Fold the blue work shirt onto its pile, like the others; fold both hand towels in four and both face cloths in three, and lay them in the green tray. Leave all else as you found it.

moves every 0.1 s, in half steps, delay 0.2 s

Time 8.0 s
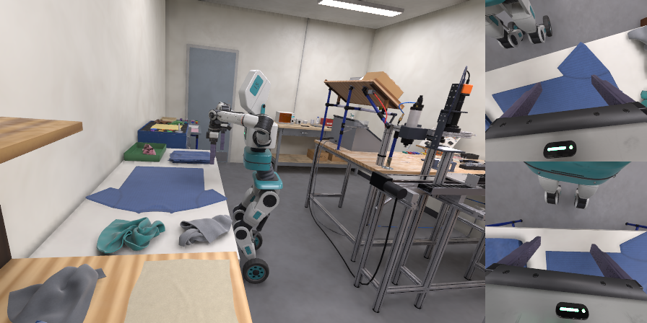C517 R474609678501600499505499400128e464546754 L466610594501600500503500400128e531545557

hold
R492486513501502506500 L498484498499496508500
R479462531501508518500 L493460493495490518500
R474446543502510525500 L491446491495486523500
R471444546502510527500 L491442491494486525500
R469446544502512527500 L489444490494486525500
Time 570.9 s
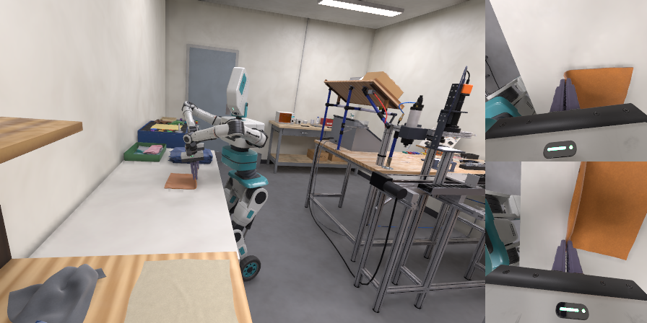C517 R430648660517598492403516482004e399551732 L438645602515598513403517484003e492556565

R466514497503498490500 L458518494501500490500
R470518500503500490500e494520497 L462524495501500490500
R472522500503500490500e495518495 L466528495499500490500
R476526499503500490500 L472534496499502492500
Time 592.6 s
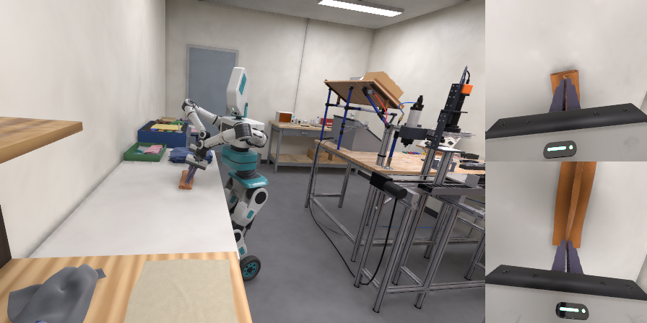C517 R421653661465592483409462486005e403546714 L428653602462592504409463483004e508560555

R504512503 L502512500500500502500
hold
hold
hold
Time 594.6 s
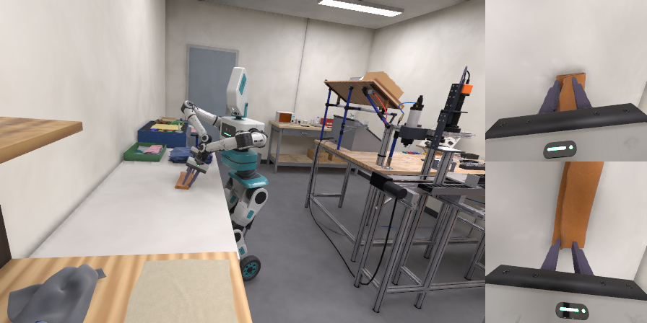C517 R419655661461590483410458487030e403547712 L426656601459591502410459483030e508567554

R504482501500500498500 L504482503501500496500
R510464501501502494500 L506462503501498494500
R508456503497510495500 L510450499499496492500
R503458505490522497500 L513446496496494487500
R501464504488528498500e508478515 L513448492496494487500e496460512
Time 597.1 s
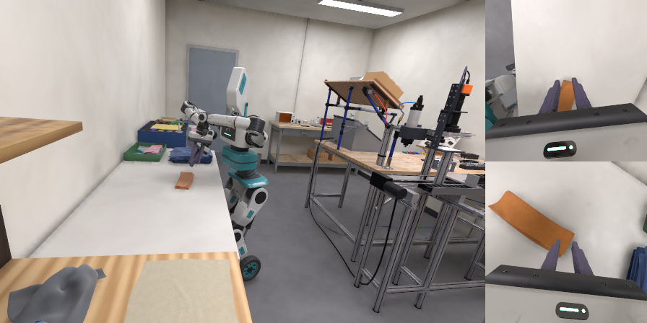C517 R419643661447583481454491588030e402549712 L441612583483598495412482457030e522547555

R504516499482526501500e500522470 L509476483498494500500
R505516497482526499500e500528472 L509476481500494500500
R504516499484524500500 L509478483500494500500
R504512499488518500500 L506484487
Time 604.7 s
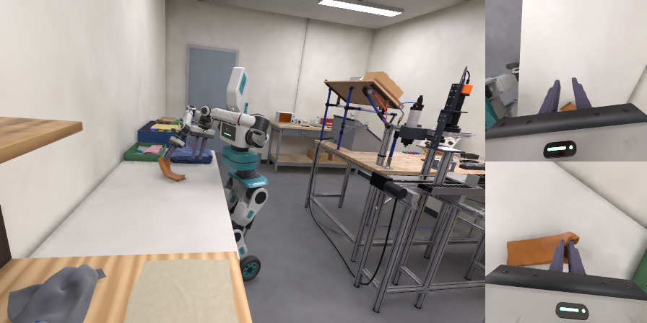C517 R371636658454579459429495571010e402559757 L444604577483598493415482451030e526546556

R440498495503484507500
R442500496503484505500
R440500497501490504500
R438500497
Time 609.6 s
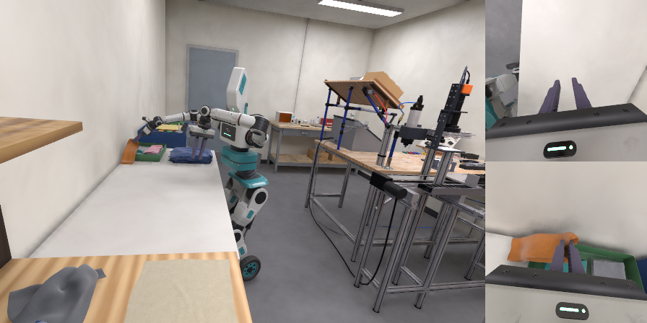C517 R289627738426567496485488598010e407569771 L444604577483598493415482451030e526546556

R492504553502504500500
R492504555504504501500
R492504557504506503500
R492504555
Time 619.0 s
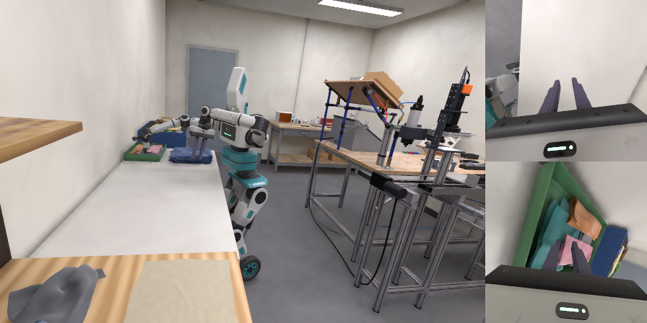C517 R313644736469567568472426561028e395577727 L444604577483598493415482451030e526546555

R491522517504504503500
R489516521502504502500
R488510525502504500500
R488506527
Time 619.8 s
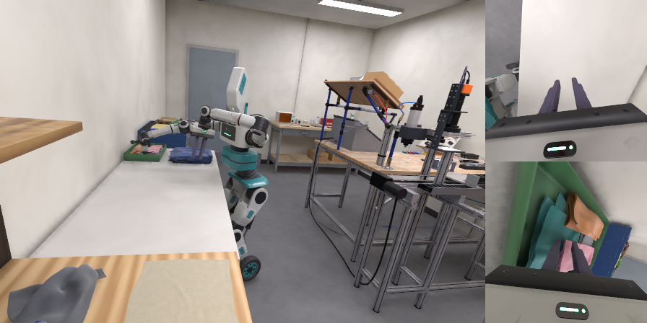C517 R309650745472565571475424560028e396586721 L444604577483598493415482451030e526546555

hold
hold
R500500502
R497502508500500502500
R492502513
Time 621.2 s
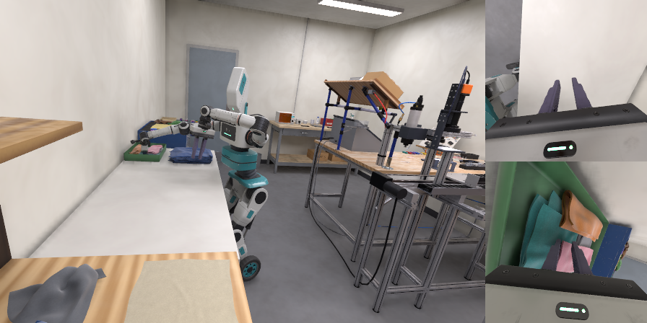C517 R307651749471565571476424560028e396589719 L444604577483598493415482451030e526546555

hold
hold
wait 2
R503482505495500503500
R507462509489500506500
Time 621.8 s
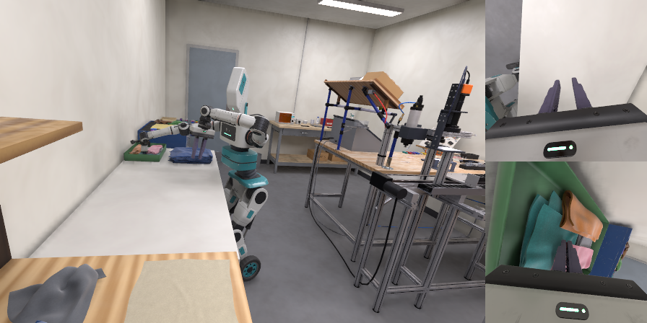C517 R307651749471565571476424560003e396589719 L444604577483598493415482451030e526546555

R512444512483500508500
R515434510478500509500
R517428511476500511500
R518426515478502511500
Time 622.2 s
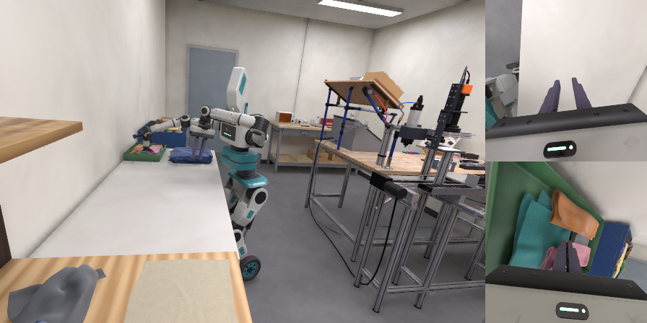C517 R309640751467570563480430568003e396572741 L444604577483598493415482451030e526546555

R520428517479504507500
R522428517479504505500
R524428518479504505500
R524430518479504507500
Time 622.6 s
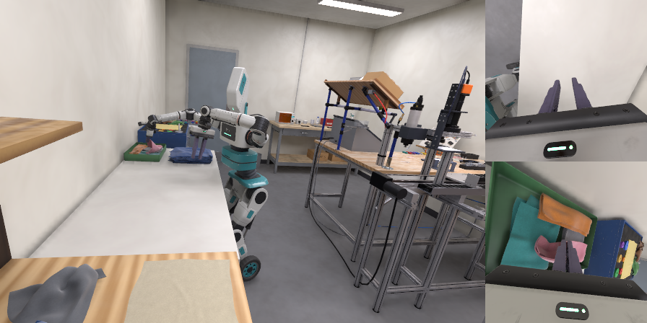C517 R313624754463578551485441579003e402563759 L444604577483598493415482451030e526546555

R522430513479504507500
R523428509479504505500
R521426505479506505500
R520426501479506505500
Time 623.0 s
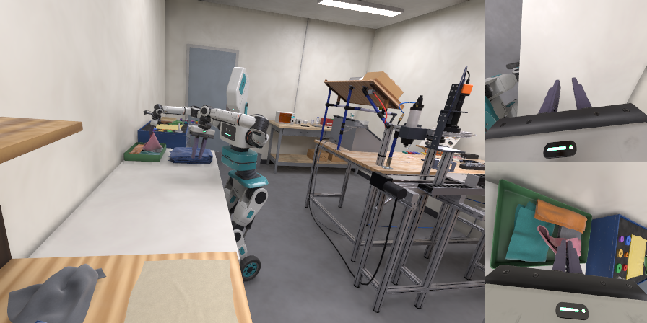C517 R318608758460583538490454588003e409560771 L444604577483598493415482451030e526546555

R519426495479506503500
R519424493479508503500
R520422491479508503500
R520422491481506503500
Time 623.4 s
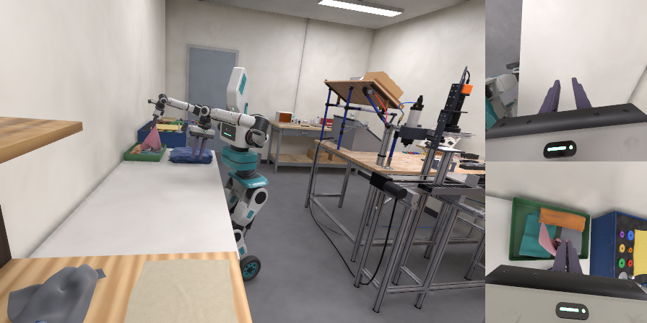C517 R323591757458587526496469595003e413557774 L444604577483598493415482451030e526546555

R520424491481506503500
R518424488479508503500
R518424484478510501500e506462485 L500500502508500499500
R521424481480510501500 L497500506516502498500
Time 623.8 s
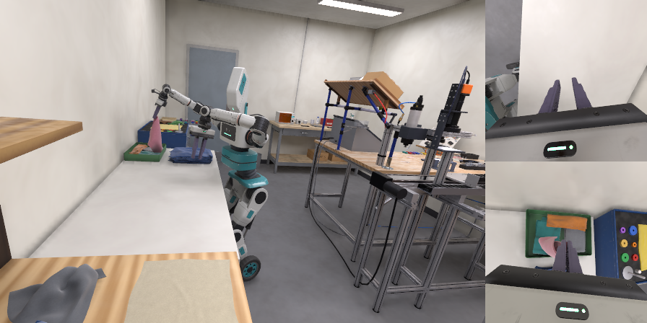C517 R327574755457589515502484599003e414552774 L444604577483598493415482451030e526546555

R522426473482512501500 L497502508522502499500
R519430466482512499500 L495502509524502501500
R518434458480512499500 L493502509524502501500
R521440453480512499500 L493502509526502500500
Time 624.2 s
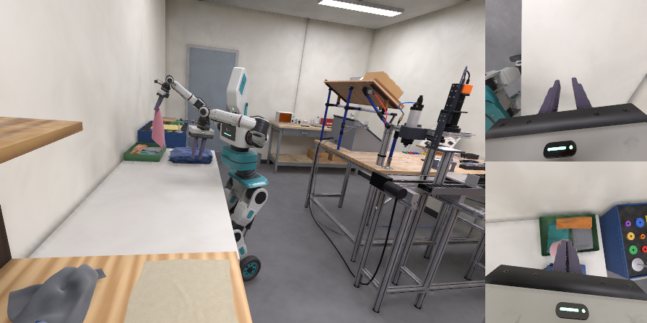C517 R332558749458591505510500600003e415543768 L443604579484598508414490450030e527549554

R526454445480514499500 L490504511528502502500
R529472442480516499500 L490504513528502504500
R520486462486510498500 L493502509518502503500
R508496487 L497500504506500501500
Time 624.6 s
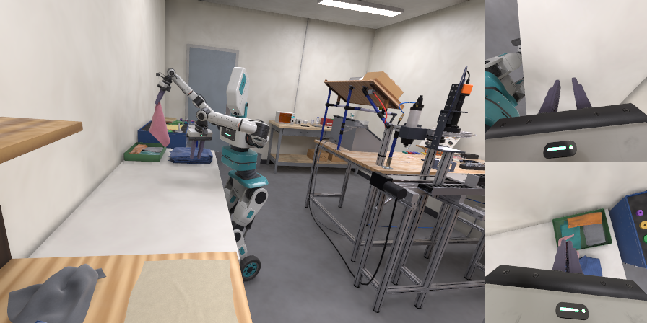C517 R338548737458591495521514597003e415538763 L441605581483594528413499450030e527554552

hold
hold
hold
hold
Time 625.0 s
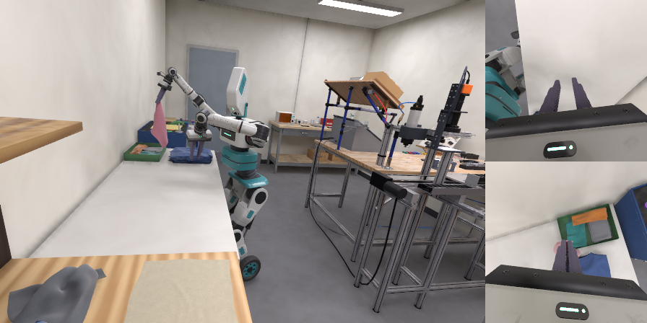C517 R339547735459591493522517596003e415538763 L441605582482593531413500450030e527555552

hold
hold
hold
hold
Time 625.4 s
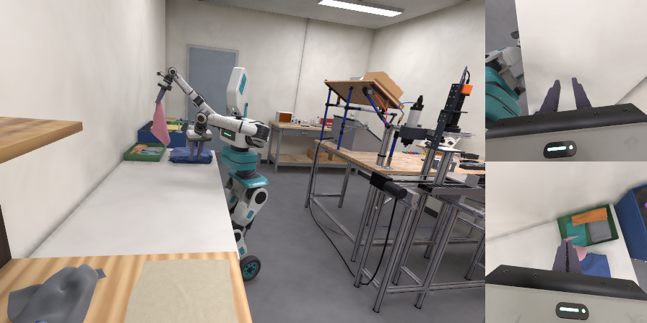C517 R339547736459591494522517596003e415538763 L441605582482593531413500450030e527555552

R516500470492510497500 L495502505507500505500
R533500438487518492500 L488504512517500511500
R540498423489518490500e504482484 L486506516521500511500
R538498423489518490500e507476481 L486506516519500511500
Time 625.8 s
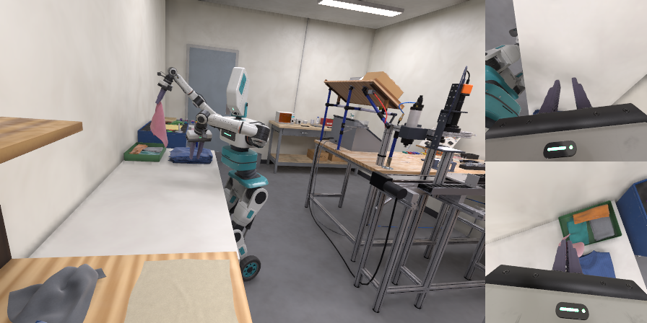C517 R342547729461592492529521594003e415538762 L440606583479591536413500450030e528557551

R537498427487518492500e503484482 L485504520517500511500
R537500429487516492500e499490482 L485504520517500511500
R537500427487516492500e503482480 L485506520517500509500
R539500427487516492500e505480480 L485506520517500509500
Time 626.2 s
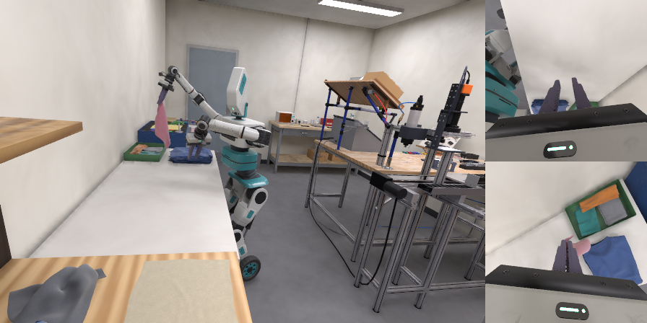C517 R351547712465593489542526587003e415533758 L436607587472583548413500450030e530561550

R541498427487516492500e503484478 L485506518517500511500
R541502429489516490500e499488476 L485506518517500511500
R541504429492516489500e498488469 L483506520517500511500
R542506431492518489500 L483506520517500511500
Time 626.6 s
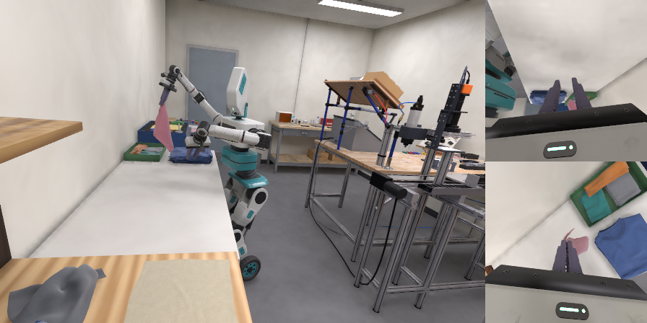C517 R360547696469594485555530578003e416530753 L433608592466574558413500450030e531565549

R544508434494518489500 L483508520517500509500
R546510434496516487500 L483506522517498509500
R548514434496516487500 L481506521517500511500
R546516436496518487500 L481506521515500510500
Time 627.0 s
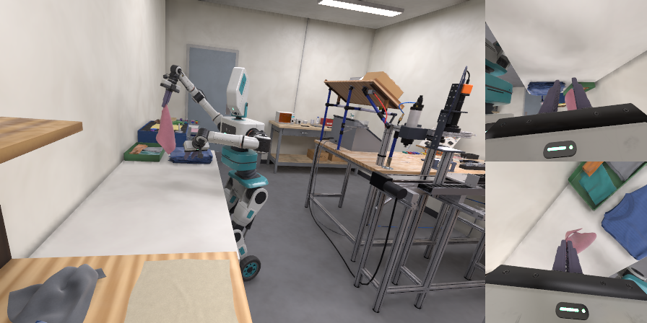C517 R370549681476596485567528569003e416527745 L429610596461564567413500450030e531569549

R545518438496516487500 L479506521515500508500
R547522438496516487500 L479506521515500508500
R549524438496516487500 L481508521517498511500
R547520442496516489500 L483508520515498510500
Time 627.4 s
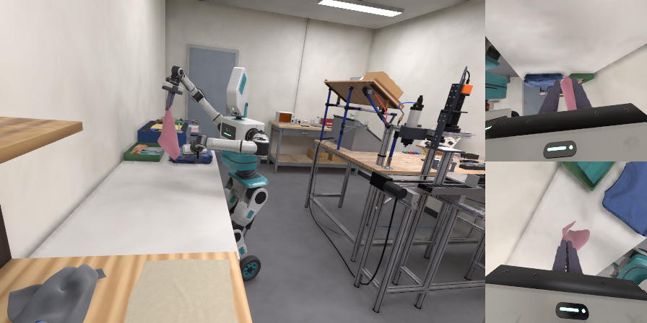C517 R381553667483597485578523559003e415525737 L424611601457553574413500450030e529574549

R539516453495512491500e505492479 L486504516511500508500e492510501
R527512468497508493500 L488502510509500505500
R512506486 L493502505
R503502496498502498500
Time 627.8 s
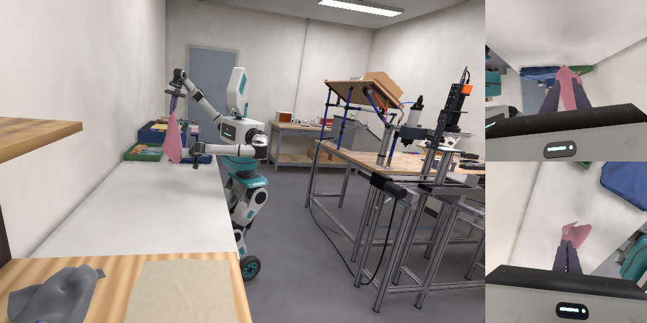C517 R390557657488598484584519551003e416524732 L421612605454543578414499450030e527577549

R500500500
hold
hold
hold
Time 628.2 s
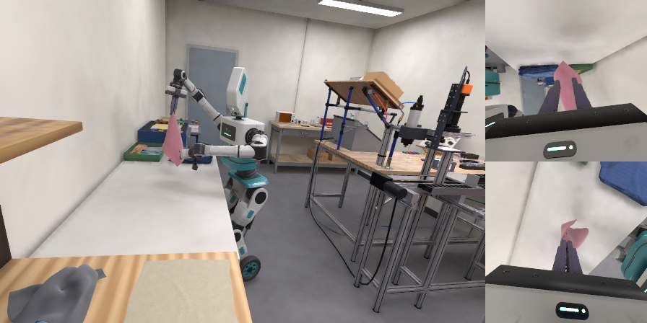C517 R390558656488598484585518550003e416524732 L420612605454542578414499450030e527578549

hold
hold
hold
hold
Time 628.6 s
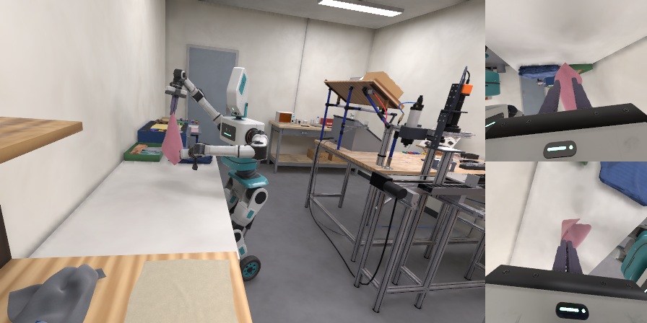C517 R390558656488598484585518550003e416524732 L420612605454542578414499450030e527578549

hold
hold
hold
hold
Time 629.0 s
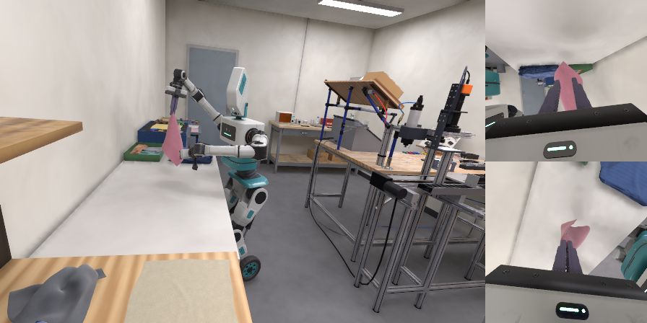C517 R390558656488598484585518550003e416524732 L420612605454542578414499450030e527578549

hold
hold
hold
hold
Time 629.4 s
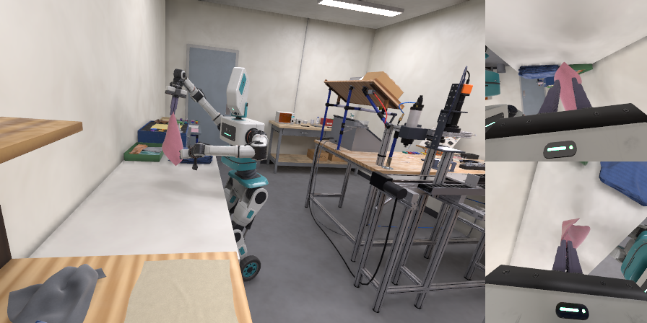C517 R390558656488598484585518550003e416524732 L420612605454542578414499450030e527578549

hold
hold
hold
hold
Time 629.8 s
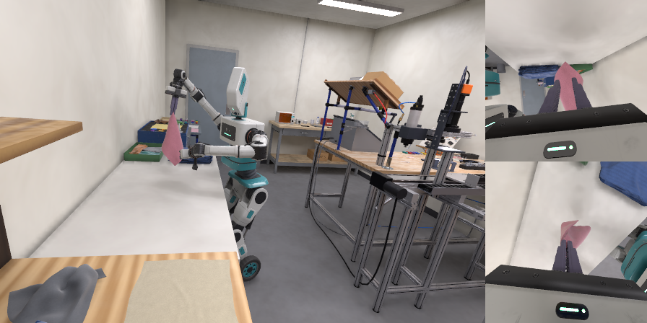C517 R390558656488598484585518550003e416524732 L420612605454542578414499450030e527578549

hold
hold
hold
hold
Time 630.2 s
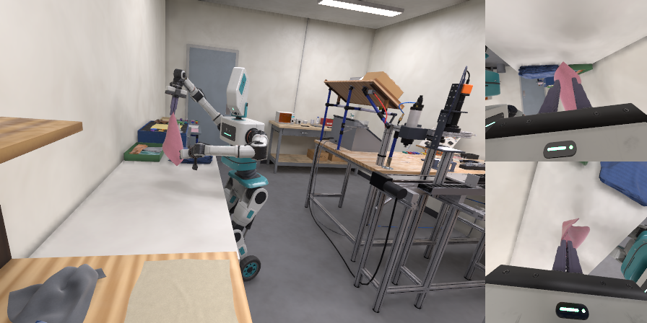C517 R390558656488598484585518550003e416524732 L420612605454542578414499450030e527578549

hold
hold
hold
hold
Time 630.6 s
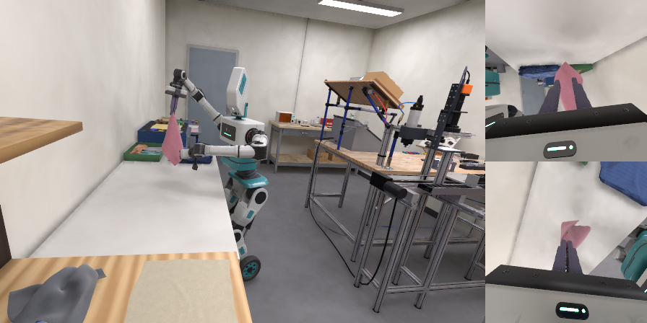C517 R390558656488598484585518550003e416524732 L420612605454542578414499450030e527578549

hold
hold
hold
hold
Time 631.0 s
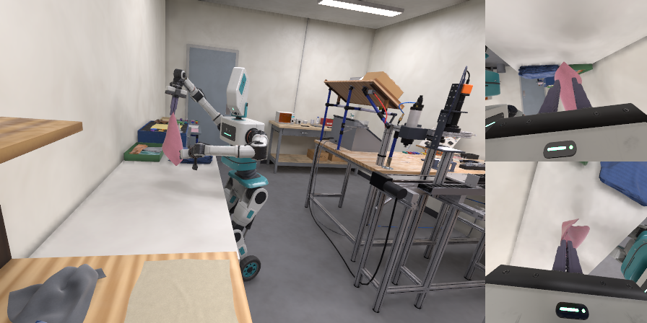C517 R390558656488598484585518550003e416524732 L420612605454542578414499450030e527578549

hold
hold
hold
hold
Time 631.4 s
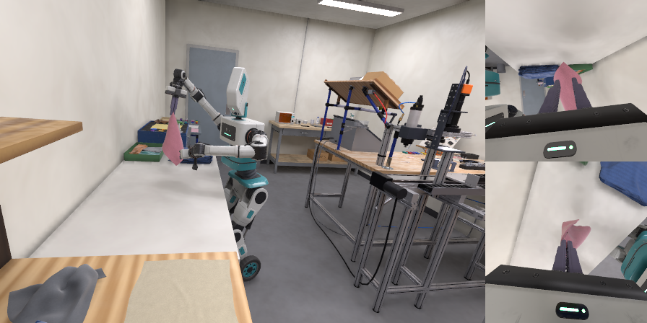C517 R390558656488598484585518550003e416524732 L420612605454542578414499450030e527578549

hold
hold
hold
hold
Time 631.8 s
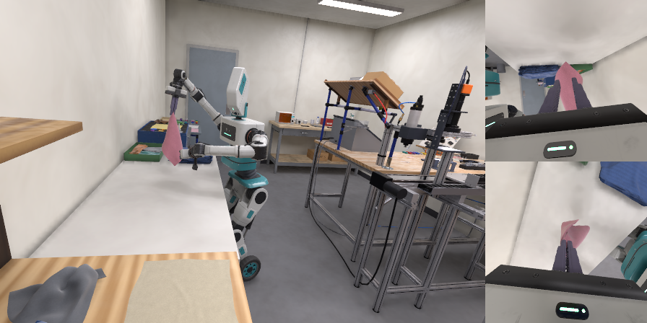C517 R390558656488598484585518550003e416524732 L420612605454542578414499450030e527578549

hold
hold
hold
hold
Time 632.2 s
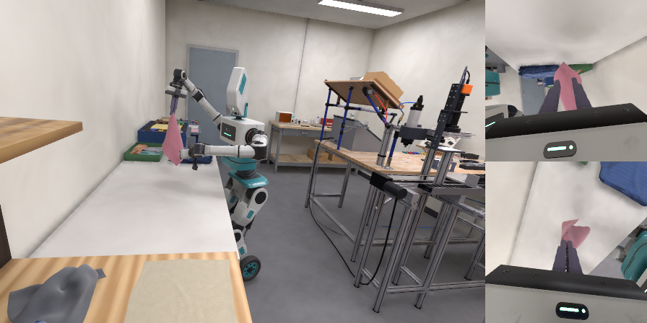C517 R390558656488598484585518550003e416524732 L420612605454542578414499450030e527578549

hold
hold
hold
hold
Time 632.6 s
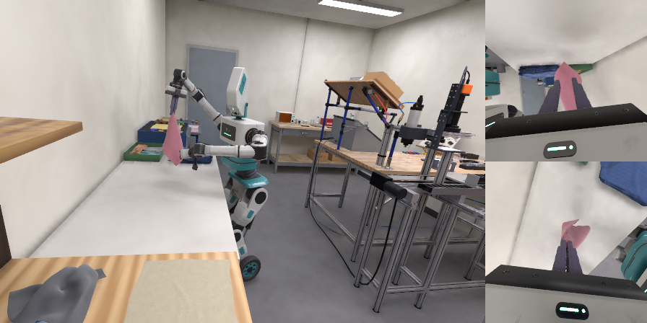C517 R390558656488598484585518550003e416524732 L420612605454542578414499450030e527578549

hold
hold
hold
hold
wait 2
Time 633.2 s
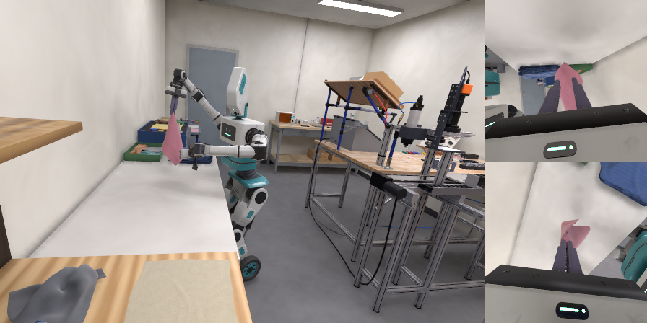C517 R390558656488598484585518550003e416524732 L420612605454542578414499450030e527578549

hold
hold
hold
hold
hold
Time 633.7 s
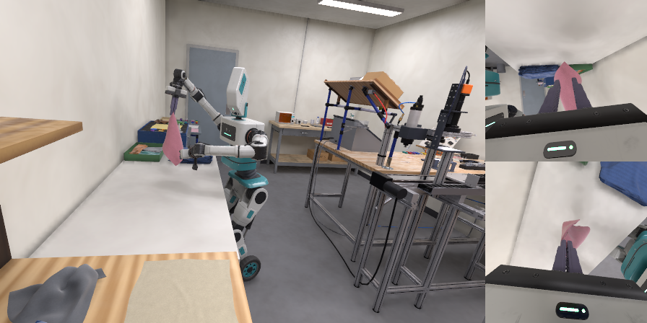C517 R390558656488598484585518550003e416524732 L420612605454542578414499450030e527578549

hold
hold
hold
hold
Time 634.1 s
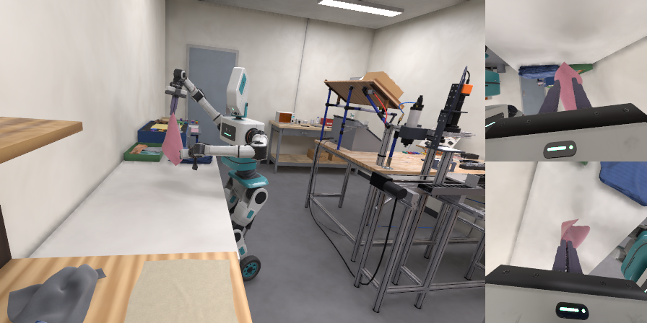C517 R390558656488598484585518550003e416524732 L420612605454542578414499450030e527578549

hold
R500500500502492502500
R500502500504482503500 L500500502
R500502500503474505500
R498502500503470505500 L500500502500502500500
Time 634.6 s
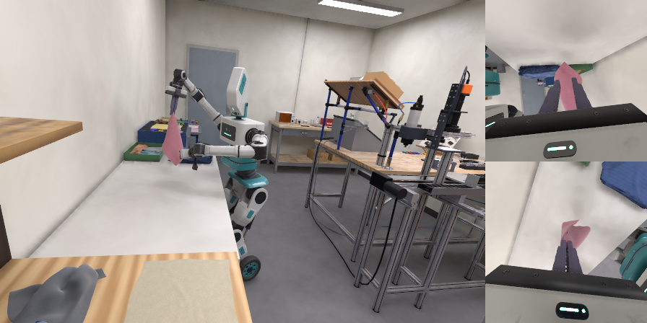C517 R390558656488598484581519556003e416525731 L420612605454542578414499449030e527578549

R498502500503466505500
R498502500505466507500 L498500502
R500502500505466507500
R500502500505466507500 L498500502
